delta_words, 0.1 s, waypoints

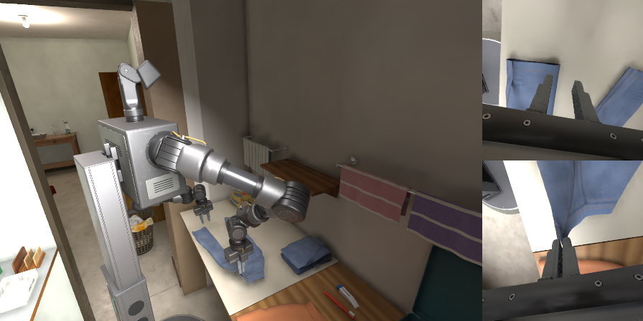R -37 747 781, 3 100 4, 85 -5 52, 3. L -256 809 1251, 5 99 14, 88 -11 46, 31. Base. Camera 874, -2 33 94, 100 5 0

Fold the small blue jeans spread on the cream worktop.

R right 1 tipaway 0 open 2 L left 4 down 2 near 4 tipaway 0 B500500500
